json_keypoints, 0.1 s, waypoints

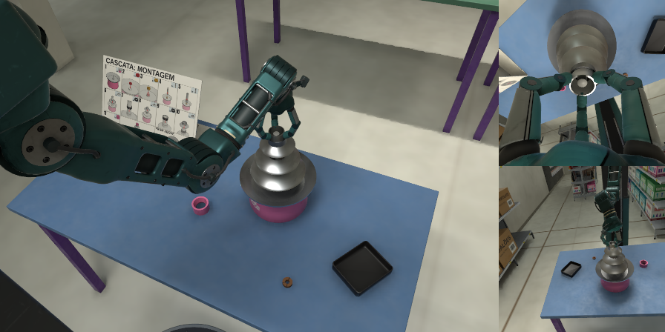R 588 -108 1031, -1 0 -100, -88 -48 1, 36, tips 0 -26 151, 24 14 151, -22 13 151. Camera -120 -413 1781, 57 32 -75, 42 -91 -7
{"arm": {"points": [589.5, -108.2, 1151.2, 612.7, -94.7, 1031.0, 563.8, -121.6, 1031.5], "thumb": [0.0, -25.6, 150.7], "index": [23.9, 13.8, 151.1], "middle": [-22.1, 12.8, 150.6]}}

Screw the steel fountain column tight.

{"arm": {"points": [586.3, -109.2, 1152.4, 606.4, -108.4, 1032.3, 564.8, -110.5, 1032.5], "thumb": [0.0, -6.4, 141.7], "index": [-2.9, -1.6, 135.7], "middle": [2.3, -1.2, 136.1]}}
